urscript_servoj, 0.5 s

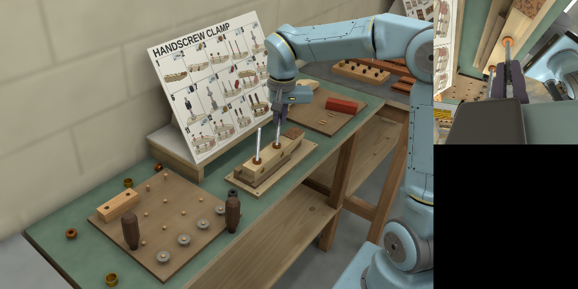R joints 33 8 31 103 -29 84 25, 463 -41 145, 0 -1 -100, -76 -65 1, 8. Torso joints 301. Base. Camera 15 723 665, 54 -62 -57, -76 -65 0
servoj([0.5822, 0.1394, 0.5473, 1.7953, -0.5047, 1.4587, 0.4380])
rq_move(226)
set_torso([0.301])
set_base([0.000, 0.000, 0.0000])

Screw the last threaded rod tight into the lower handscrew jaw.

servoj([0.5280, 0.1422, 0.4794, 1.7869, -0.4918, 1.4611, 1.4322])
rq_move(255)
set_base([0.000, 0.000, 0.0002])
